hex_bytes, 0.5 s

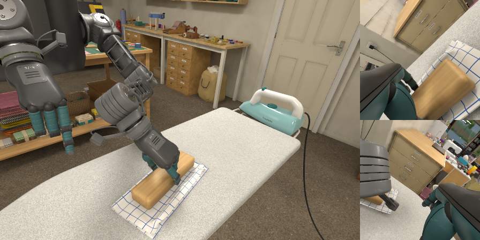R -222 237 336, 0 100 -1, 68 -1 -73, 71, tips 15 -12 123, 15 104 124, 6 43 74, -10 40 66. L -13 391 401, 18 95 26, -83 1 55, 35, tips 13 -13 125, 16 -82 126, 7 -45 63, -10 -43 56. Base. Camera 1296, 3 49 87, 100 -6 0

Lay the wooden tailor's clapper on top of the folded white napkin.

8008008008008008004228008008008008008008008008008008008008017FB8058008008004758039EE7FA7F865980780080F85E800812843800800800
